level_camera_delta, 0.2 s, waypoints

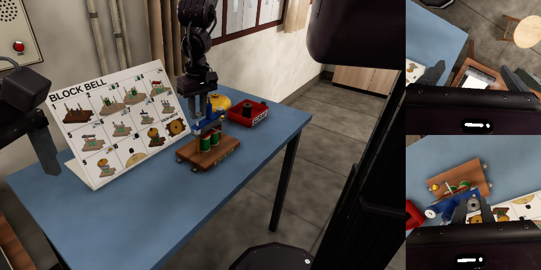R -16 385 698, 0 100 0, -84 0 -53, 25. L -220 225 204, 0 100 0, -29 0 -96, 110. Base. Camera 1382, 0 56 83, 100 0 0

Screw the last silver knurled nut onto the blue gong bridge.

R500507500500497500491 L500500500500500500500 B500500500
